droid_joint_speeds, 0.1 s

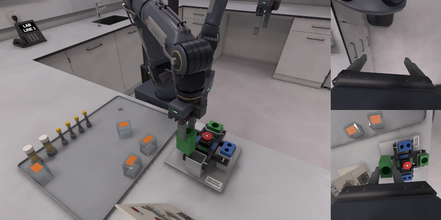R joints 38 9 10 86 -20 76 -22, 378 -475 1081, 0 0 -100, 4 100 0, 34. L joints -45 7 -13 85 -15 98 32, 356 125 1225, 0 0 -100, 0 100 0, 110. Torso joints 530. Base. Camera 584 -817 1471, -50 60 -62, 78 63 -2

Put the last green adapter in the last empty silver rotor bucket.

[-0.07, 0.23, 0.06, -0.19, -0.03, 0.01, -0.16, 0.75, 0.00, 0.00, 0.00, 0.00, 0.00, 0.00, 0.01, 0.00, 0.000, 0.000, 0.000, 0.00]
